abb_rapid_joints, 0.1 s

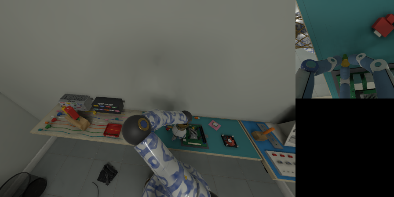R joints -81 60 -74 129 74 61 -19, 382 131 43, -1 0 -100, 94 -35 -1, 12, tips 0 -14 146, 14 8 146, -11 7 146. Torso joints 580. Base. Head 25 45. Camera 14 186 754, 64 30 -71, 42 -91 0
MoveAbsJ [-80.6,60.0,-74.2,129.2,73.8,60.5,-19.4], vmax, fine, tool0;
g_MoveTo 12.4;
Set_thumb [0.0,-13.9,145.7];
Set_index [14.3,7.5,146.1];
Set_middle [-10.6,6.9,145.8];
Set_torso [579.5];
Set_base [0.0,0.0,0.0];
Set_head [25.1,45.1];

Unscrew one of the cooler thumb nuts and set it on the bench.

MoveAbsJ [-80.6,59.9,-74.2,129.2,73.8,60.5,-19.5], vmax, fine, tool0;
g_MoveTo 0.0;
Set_thumb [1.0,-5.0,141.6];
Set_index [0.3,-1.5,137.1];
Set_middle [-3.6,2.9,141.8];
Set_base [0.0,-0.1,0.0];
